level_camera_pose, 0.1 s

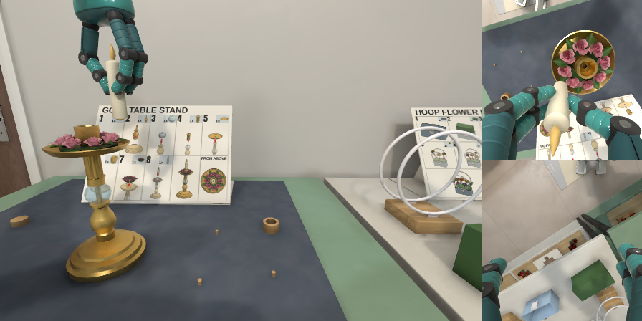R 420 -41 14, 2 100 3, -85 0 52, 126, tips 0 -75 146, 12 74 147, -12 74 147. L -200 -21 379, 0 100 0, -95 0 32, 11, tips 0 14 144, 12 -15 146, -12 -14 146. Base. Camera 295, 0 26 96, 100 0 0
R605490253502600503415500552126t500500500i500500500m500500500 L450495345500600500405500532011t500500500i500500500m500500500 B500500500

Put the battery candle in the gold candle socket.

L441490342500600500404500527000t500482491i500515494m500515494
